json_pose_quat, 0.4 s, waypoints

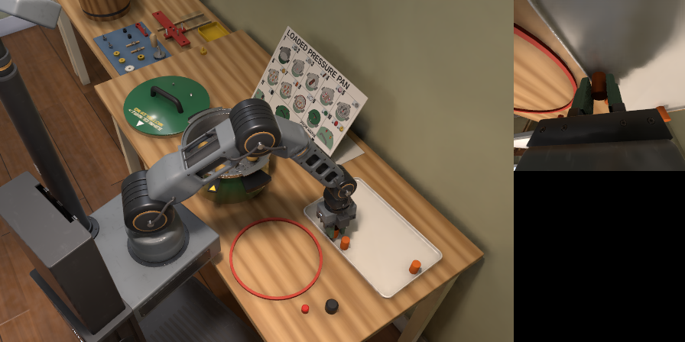R 455 -280 47, -5 -11 -99, 90 -43 0, 23. Base. Camera -262 -660 1254, 46 44 -77, 69 -73 0
{"arm": {"position": [0.455, -0.280, 0.047], "rotation": [0.034, 0.844, 0.533, -0.052], "gripper": 0.023}, "base": [0.000, 0.000, 0.000]}

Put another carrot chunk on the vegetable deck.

{"arm": {"position": [0.456, -0.262, 0.166], "gripper": 0.017}}
